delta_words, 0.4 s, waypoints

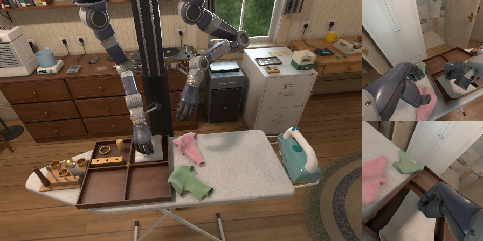R -175 735 677, 11 99 -8, 22 -10 -97, 0, tips 14 44 123, 21 51 126, 4 50 124, -13 47 122, -28 49 109. L -38 588 756, -42 90 -12, -4 12 99, 50, tips 15 -14 124, 21 -79 126, 4 -79 125, -13 -80 122, -28 -82 109. Base. Camera 1649, -3 64 77, 100 5 0

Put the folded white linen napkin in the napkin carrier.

R left 2 down 10 away 19 tipaway 0t503514494i499489496m500497498r500504500l500504500 L right 0 close 1t500500500i500500500m500500500r500500500l500500500
